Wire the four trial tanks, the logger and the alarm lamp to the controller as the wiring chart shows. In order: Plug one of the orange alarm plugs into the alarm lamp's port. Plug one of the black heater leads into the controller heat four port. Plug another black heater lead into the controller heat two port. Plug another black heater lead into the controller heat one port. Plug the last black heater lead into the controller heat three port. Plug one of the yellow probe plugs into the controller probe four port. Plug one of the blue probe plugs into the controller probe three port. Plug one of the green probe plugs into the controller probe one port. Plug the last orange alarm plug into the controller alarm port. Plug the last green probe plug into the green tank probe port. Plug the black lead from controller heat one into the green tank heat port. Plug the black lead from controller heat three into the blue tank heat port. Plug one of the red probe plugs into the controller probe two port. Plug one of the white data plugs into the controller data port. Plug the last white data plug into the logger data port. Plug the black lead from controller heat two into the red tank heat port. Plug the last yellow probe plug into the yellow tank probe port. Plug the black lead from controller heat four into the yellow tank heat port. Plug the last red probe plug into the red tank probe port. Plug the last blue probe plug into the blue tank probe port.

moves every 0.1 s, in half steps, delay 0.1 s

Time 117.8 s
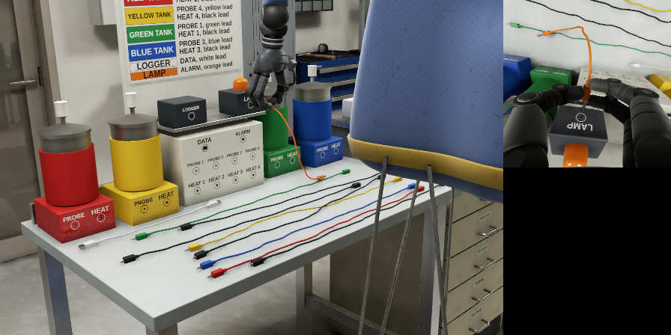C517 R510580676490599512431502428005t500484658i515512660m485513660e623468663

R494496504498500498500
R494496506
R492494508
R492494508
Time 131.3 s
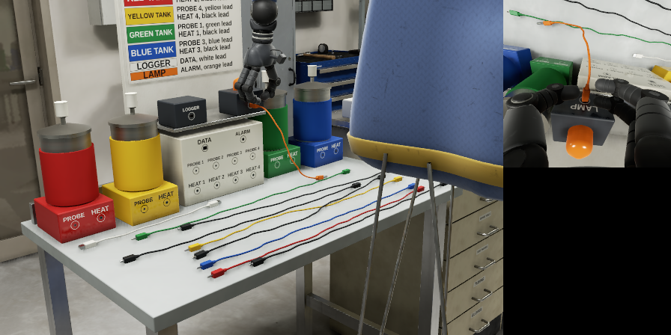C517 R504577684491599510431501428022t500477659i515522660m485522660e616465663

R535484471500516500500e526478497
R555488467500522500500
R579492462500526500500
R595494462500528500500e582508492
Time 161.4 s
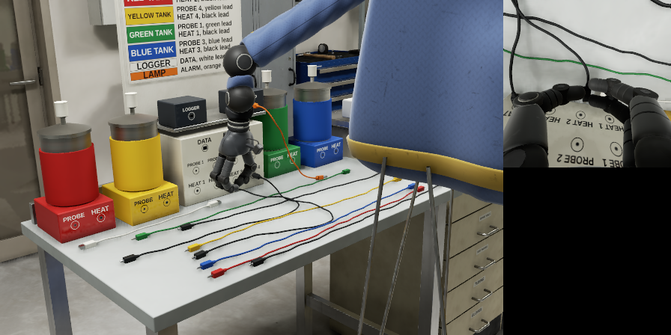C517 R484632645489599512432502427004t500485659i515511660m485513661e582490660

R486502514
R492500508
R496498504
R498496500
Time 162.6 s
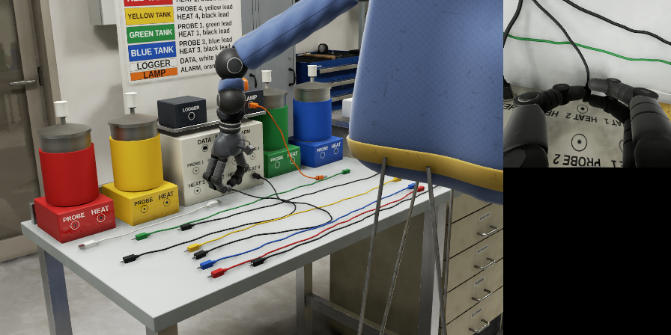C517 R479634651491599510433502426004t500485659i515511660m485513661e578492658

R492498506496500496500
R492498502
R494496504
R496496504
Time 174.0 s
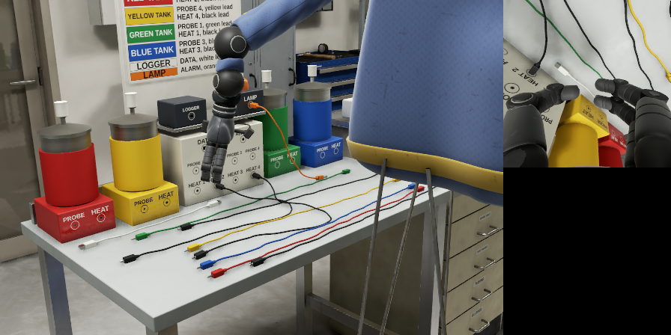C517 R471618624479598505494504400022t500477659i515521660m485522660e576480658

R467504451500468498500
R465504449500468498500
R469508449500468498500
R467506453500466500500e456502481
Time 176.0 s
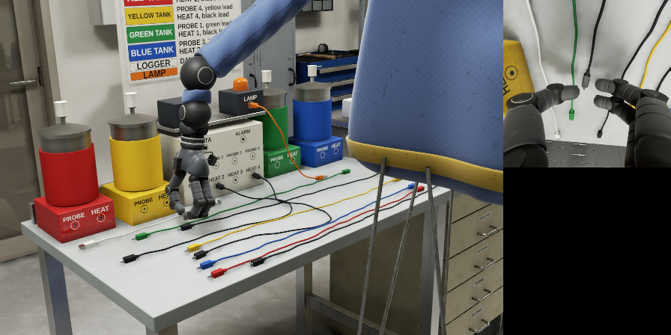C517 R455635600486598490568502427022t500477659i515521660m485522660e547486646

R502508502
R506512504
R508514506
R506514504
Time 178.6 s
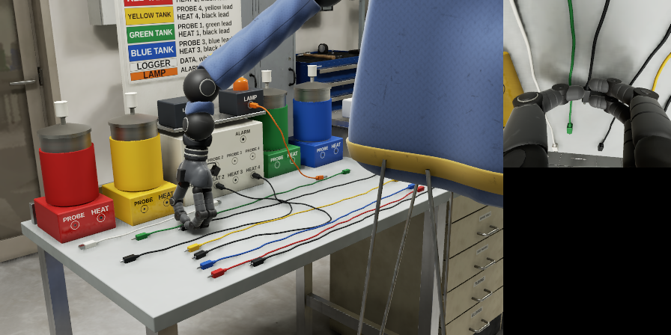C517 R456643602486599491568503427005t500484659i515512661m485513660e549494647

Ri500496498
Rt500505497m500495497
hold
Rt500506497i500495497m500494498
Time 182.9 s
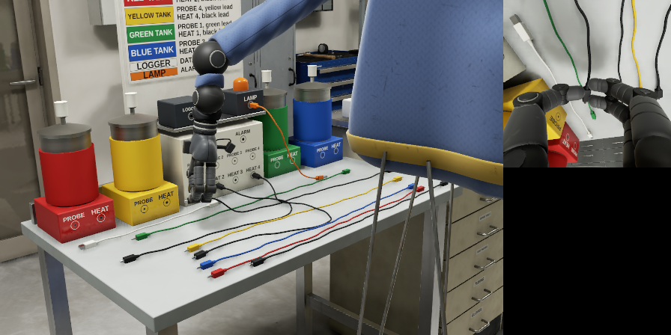C517 R462626607483599497530502405004t500485659i515511660m485513660e561487652

R520486516500532498500
R518492516500532498500e514502506
R518498516500532500500
R518500520500532500500
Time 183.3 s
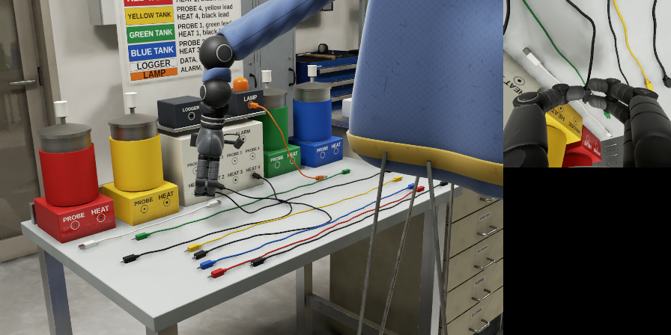C517 R467623611483599501506502400004t500485659i515511660m485513660e566487655

R516502524500532498500
R515506526500532498500
R513510528502532500500e512510504
R511510532502532500500
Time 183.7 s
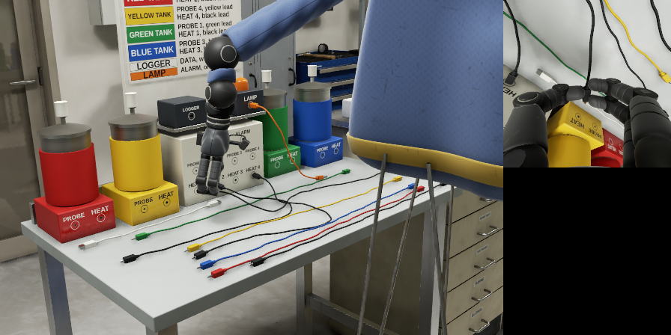C517 R470624617485599504481501402004t500485659i515511660m485513660e570489656

R509510532500532500500
R507512532500532500500
R507512532502532500500
R501512532502532500500
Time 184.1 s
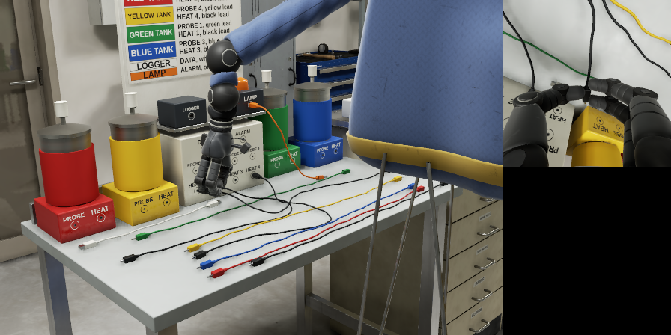C517 R472627624486599508458501409004t500485659i515511660m485513660e572492656

R497512528500532500500
R492512524500532500500e490514496
R490510520500530500500
R486506520502520500500
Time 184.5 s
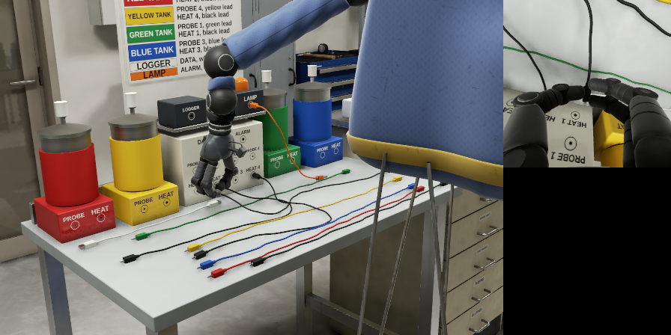C517 R472631631488599511437501422004t500485659i515511660m485513660e571495656

R484506518502510500500
R484506516
R484502514
R488500510
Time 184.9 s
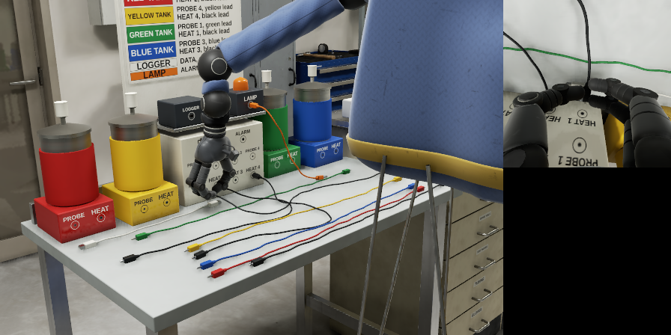C517 R469633636490599512430502429004t500485659i515511660m485513660e568497655

R492500504
hold
hold
hold
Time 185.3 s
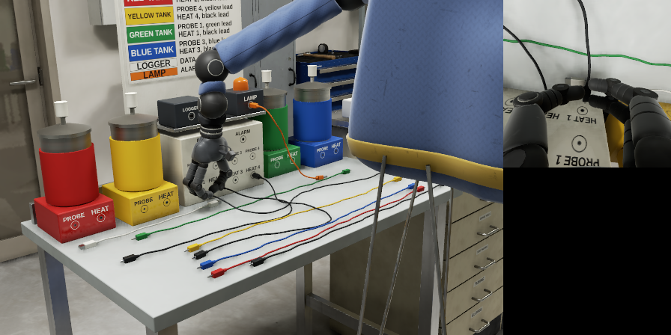C517 R467634638490599513430502429004t500485659i515511660m485513660e567497654

R500498500498502502500
R500498500496502506500
R502498500494502508500
R502498500492502510500
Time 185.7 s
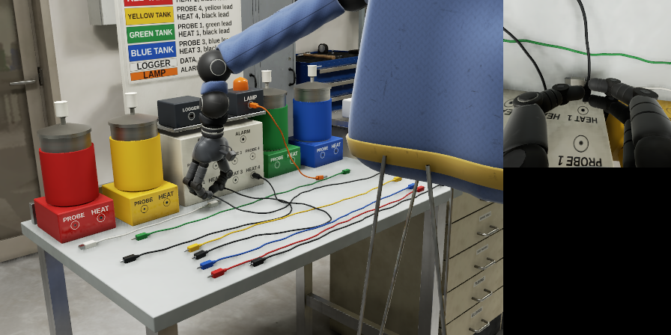C517 R467634638487599511429499429004t500485659i515511660m485513660e569498655

R502500502492502512500
R500500502490502514500e546510511
R500496500490502514500
R500496500492502512500
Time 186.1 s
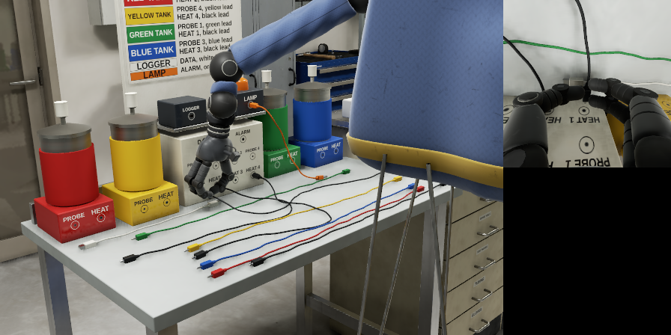C517 R467634639479598505429488431004t500485659i515511660m485513660e577499657

R502498498494502510500
hold
R500496498
R500496498500500502500
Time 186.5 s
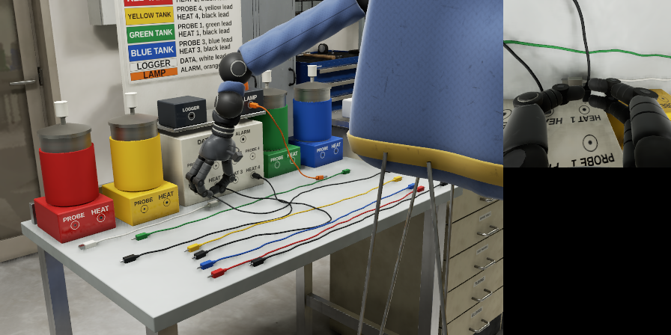C517 R466634639474596502429482432004t500485659i515511660m485513660e584501658

hold
hold
R498496500
R496498502
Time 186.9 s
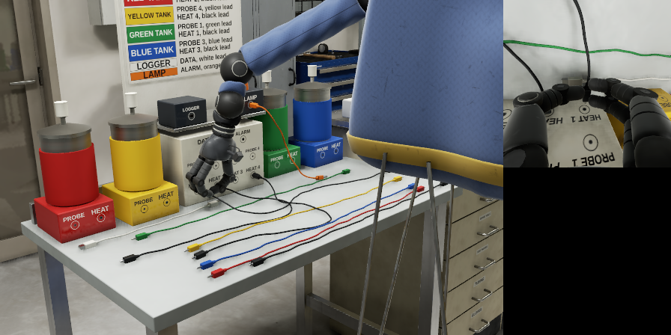C517 R467634639473596502429481432004t500485659i515511660m485513660e585501659

R496498502500502500500
R494496504
R494494506
R494494506
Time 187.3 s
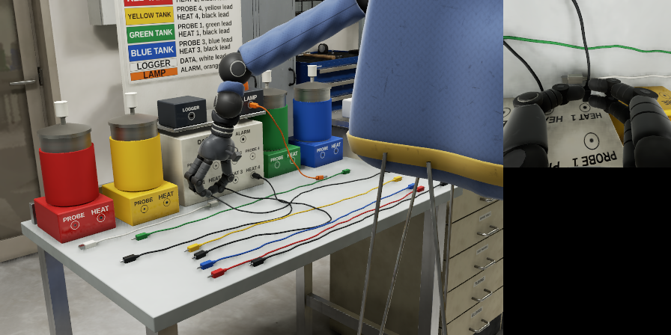C517 R465634641473596502428481433004t500485659i515511660m485513660e584501658

R494496504
R494496504
R496496504
R496496502
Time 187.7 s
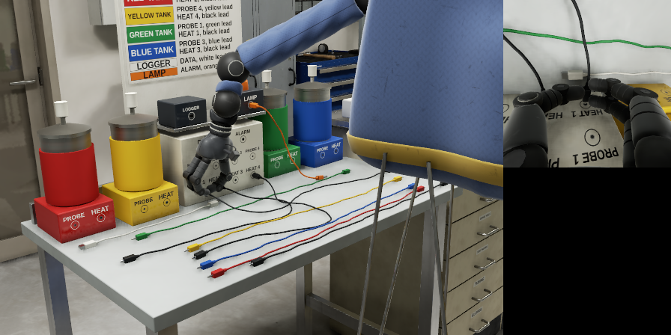C517 R464634642473596502428481433004t500485659i515511660m485513660e583501658

R496498500
R496498500
R498496500
hold
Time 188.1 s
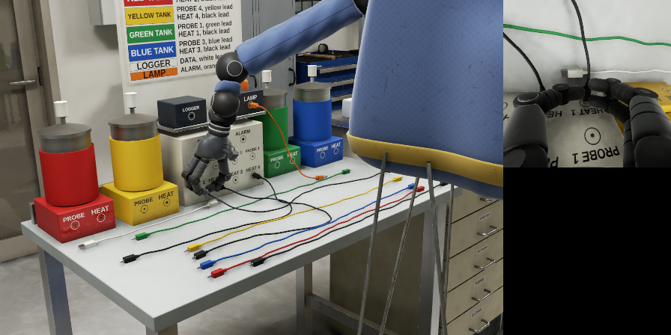C517 R463634643473596502428481433004t500485658i515511660m485513660e582501658

R498496500
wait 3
Rt500511494i500492495m500490495
Rt500514492i500489494m500488494
R500496500t500514491m500487493
hold
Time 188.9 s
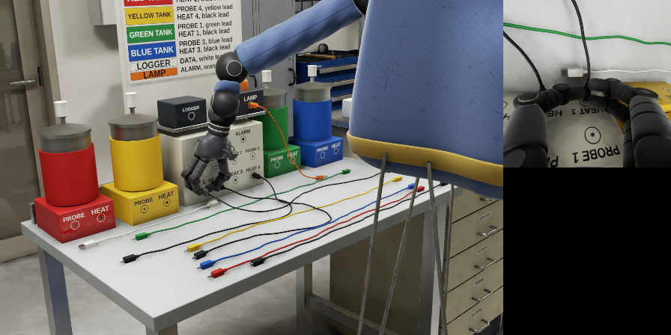C517 R463634643473596502428481433004t500485659i515511660m485514660e582501658

R498498502t500515491i500488493
R496498502
R496496502
R494496504
hold
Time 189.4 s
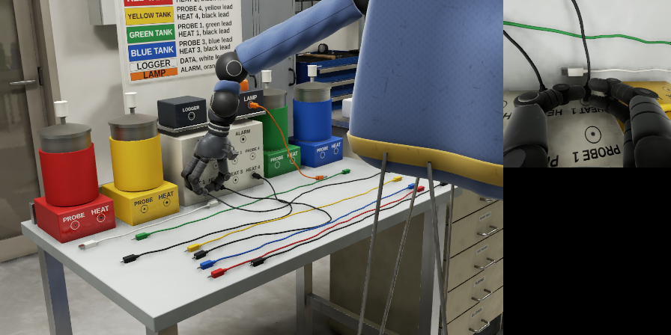C517 R463634643473596502428481433004t500486659i515511660m485514661e582501658

R494496506
R492496506
R492496506
hold
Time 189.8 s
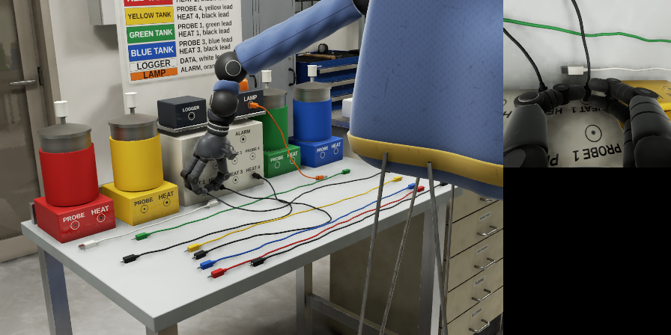C517 R462634644473596501428481433004t500486659i515511660m485514661e581501658

hold
R496496502
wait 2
Rt500512493i500490495m500489495
R498496500t500509495i500492496m500491496
R500496498t500507496i500494497m500492497
Rm500493497
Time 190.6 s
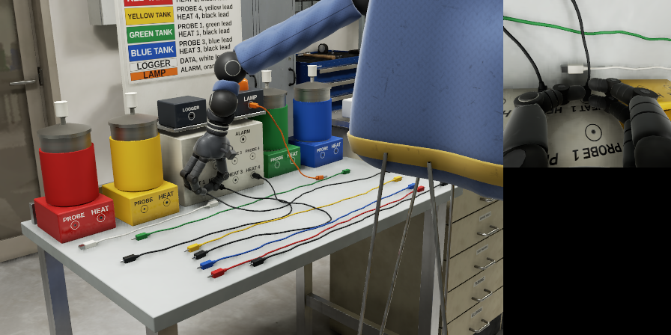C517 R462634644473596502428481433004t500485659i515511661m485513661e581501658

Rt500506497i500495497m500494497
R500496498t500505497i500496497
R502496496i500496498m500495498
R502496494t500504498
R504496492i500497498
hold
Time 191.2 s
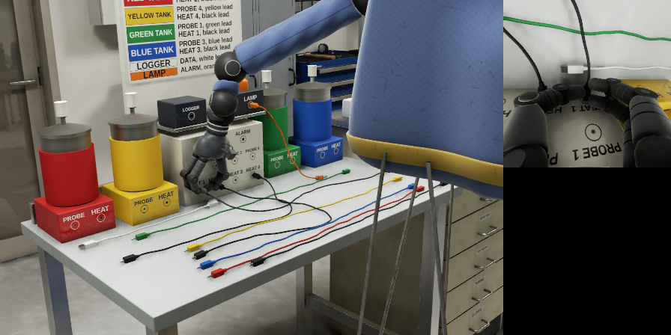C517 R462634644473596502428481433004t500485659i515511661m485513661e582501658

Rm500496498
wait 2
Rt500503498i500499499m500497498
Rt500498499i500504500m500502499
Rt500493499i500509500m500507499
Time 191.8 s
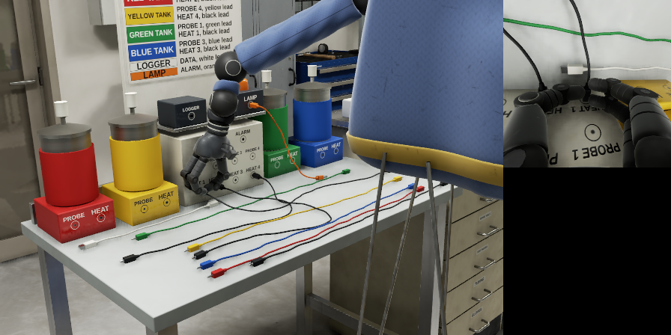C517 R462633644473596502428481433004t500485659i515511660m485513661e582501658

Rt500492500i500510500m500508499
hold
Rt500497500i500504500
hold
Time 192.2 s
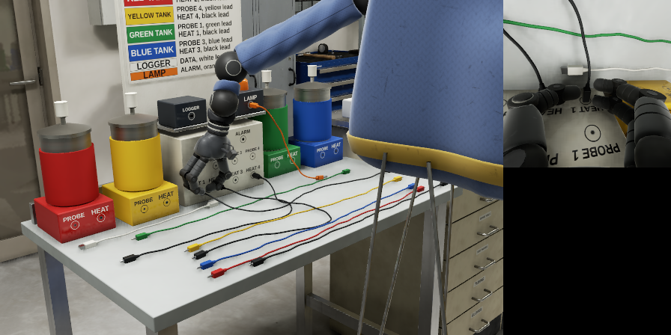C517 R463633644473596502428481433019t500478659i515520660m485520660e582501658

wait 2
R502496496
R502494496e496496500
R504490498
R506484498
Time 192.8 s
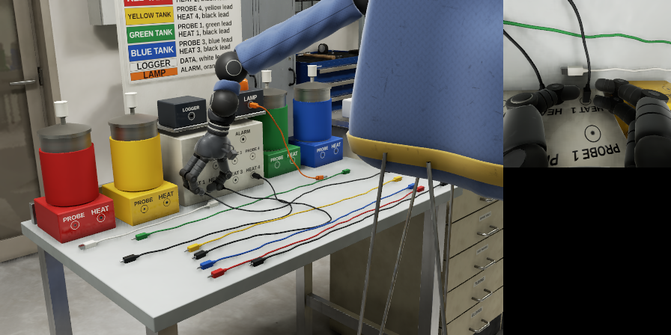C517 R463633643473596502428481433022t500477658i515522660m485521660e582501658

R512480496
R514474490
R516470486
R516466480502492500500
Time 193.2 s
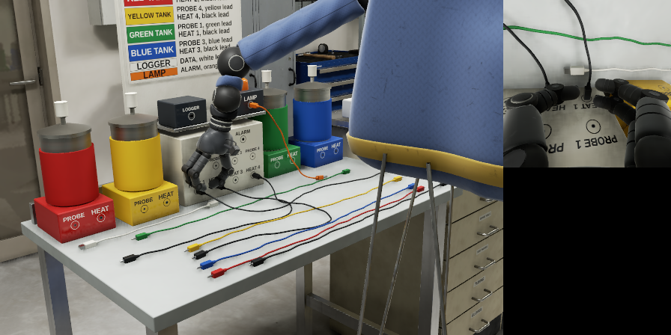C517 R465630643473596502428481433022t500477658i515522660m485521660e584498659

R515462474504480500500
R519460466504470498500
R523458458504468498500e512468506
R523454450504468498500
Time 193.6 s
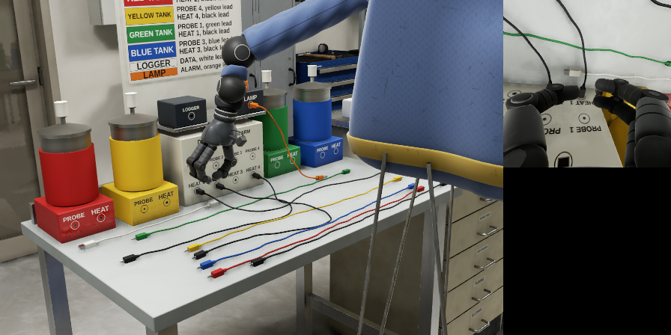C517 R469622638473596500438483424022t500477658i515522660m485521660e588494660

R523456442504466498500
R523464438504466498500
R525476435504468498500
R525484435504468500500e500488500
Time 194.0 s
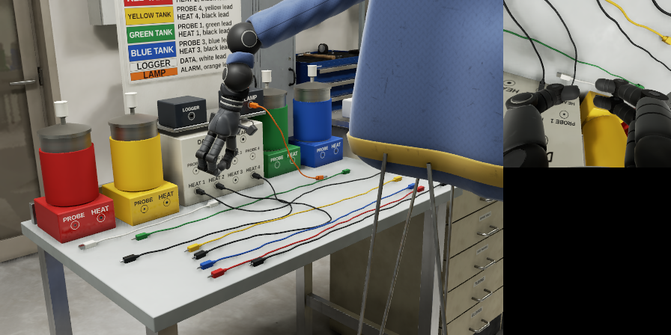C517 R474614626474596497459486410022t500477658i515522660m485521660e590487661

R527494433504468500500
R529500427504468498500
R530504421504468498500e488502498
R528504413504468498500
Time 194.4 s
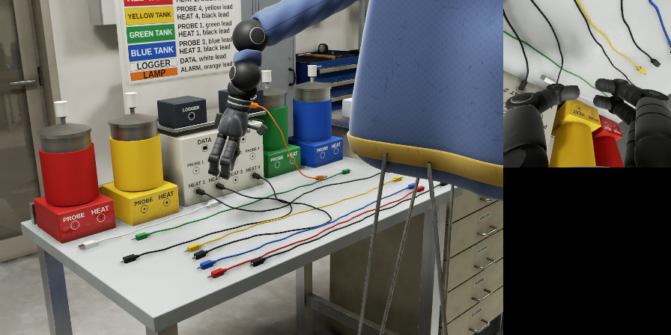C517 R480613612475597495481490402022t500477658i515522660m485521660e589486661

R530504407504468498500
R532504403504468498500e474504497
R534506403504468500500
R534508401504466500500
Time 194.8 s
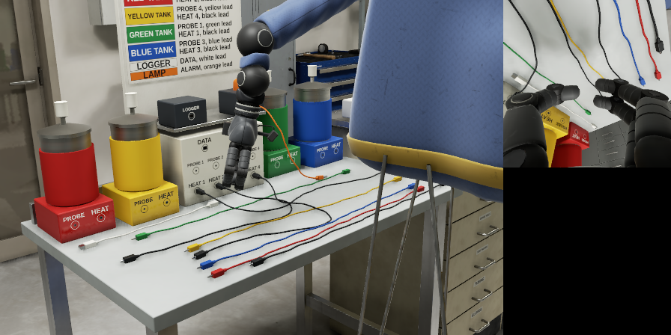C517 R486614593477597492505493400022t500477658i515522660m485521660e584486660

R532512401504466498500e454514487
R528510407504468498500
R528512413504468498500
R530516417504468498500e452518483
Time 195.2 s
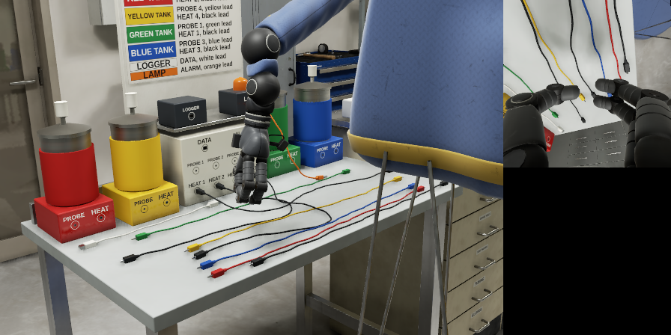C517 R493616572480597490530496405022t500477658i515522660m485521660e573489657

R528518421504468500500
R523518432504468500500
R521518440504468498500
R515516454504468498500e464512483
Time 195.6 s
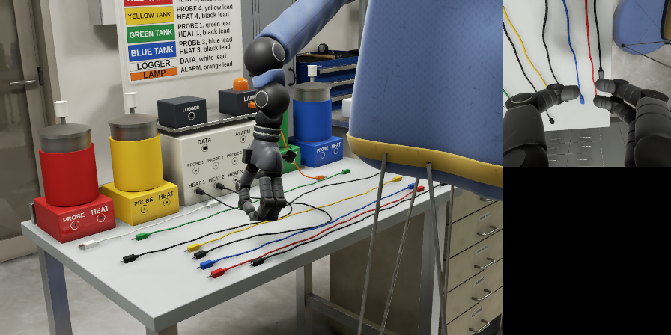C517 R499621556483598489552499414022t500477658i515522660m485521660e562493652

R511518468504468500500
R508524480504472500500
R506532490502480500500
R504534496502488500500
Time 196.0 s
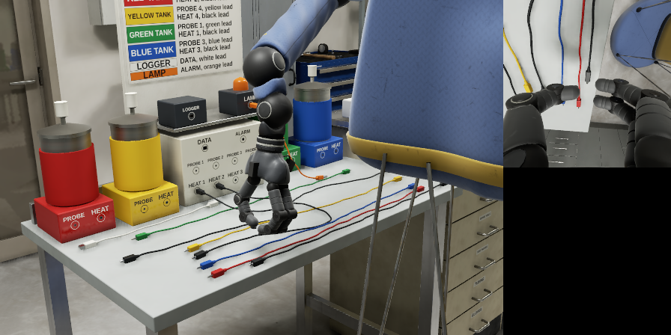C517 R502625549486598489570502429022t500477658i515522660m485521660e554496649

R502532498502492500500e500518498
R500528498502492500500
R500520498
R502512496500498500500
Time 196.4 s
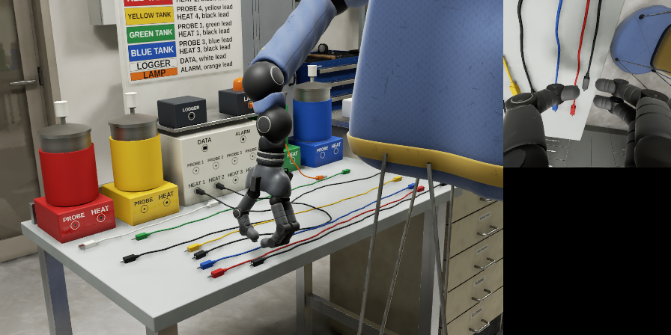C517 R502633548487599489575502434022t500477658i515522660m485521660e553501647

hold
R500498498
hold
hold
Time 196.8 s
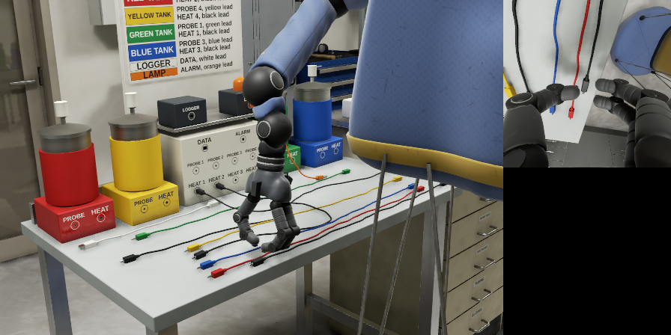C517 R502635548487598488576502435022t500477658i515522660m485521660e553502647

R500502498
R498508498
R498512496
R496516496
